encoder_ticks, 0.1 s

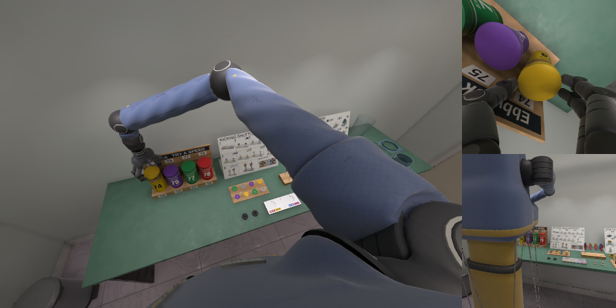R joints 90 -3 -109 81 -66 -3 49, 753 255 221, 11 8 -99, -58 82 0, 77, tips 0 -50 176, 15 50 178, -15 49 178. Torso joints 903. Base. Camera 134 -25 937, 63 -20 -75, -30 -95 0
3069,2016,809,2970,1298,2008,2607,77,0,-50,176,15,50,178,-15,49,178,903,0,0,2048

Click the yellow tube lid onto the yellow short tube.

3066,2013,807,2965,1300,2007,2604,62,0,-36,175,15,37,177,-15,38,177,903,0,0,2048
